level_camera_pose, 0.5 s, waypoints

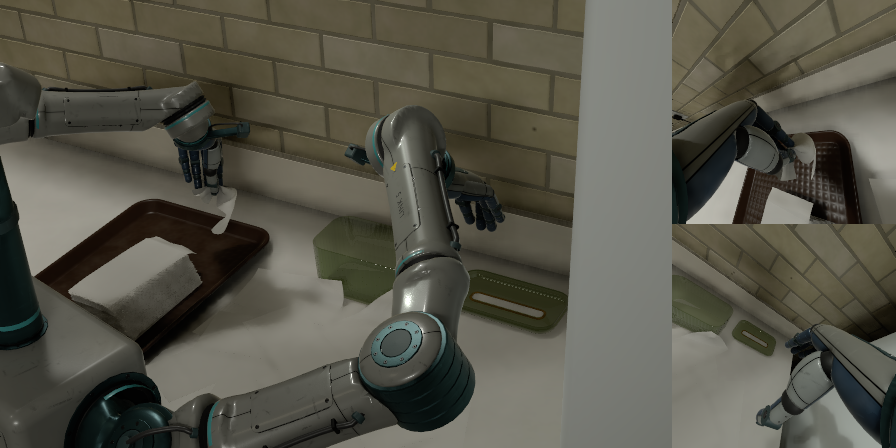R 100 814 1247, 0 100 0, 65 0 76, 93, tips 15 -10 122, 21 103 119, 4 105 123, -13 105 119, -28 101 98. L -265 936 1639, 0 100 0, 1 0 -100, 0, tips 15 -39 123, 22 -52 120, 4 -49 124, -12 -48 119, -28 -50 106. Camera 1079, -3 53 85, 100 6 0
R525703562500600500565500576093t500500500i500500500m500500500r500500500l500500500 L434734660500600500501500400000t500500500i500500500m500500500r500500500l500500500

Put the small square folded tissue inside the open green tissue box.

L469719642500600500496500400000t502481492i498508497m500506497
